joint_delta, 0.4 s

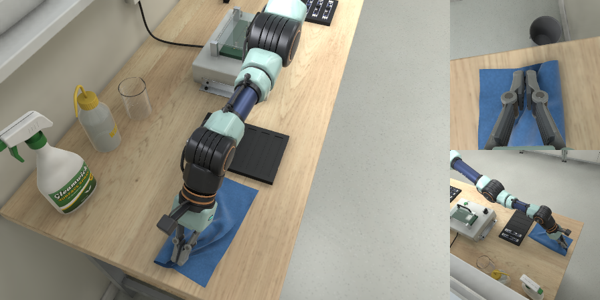R joints 31 54 38 -2 -56 4, 640 -387 32, 49 -32 -81, -55 -83 0, 2. Torso joints 288. Base. Camera 875 -313 703, -59 4 -81, 9 100 -1

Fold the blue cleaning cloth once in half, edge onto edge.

R488501510486488523503 B500500500
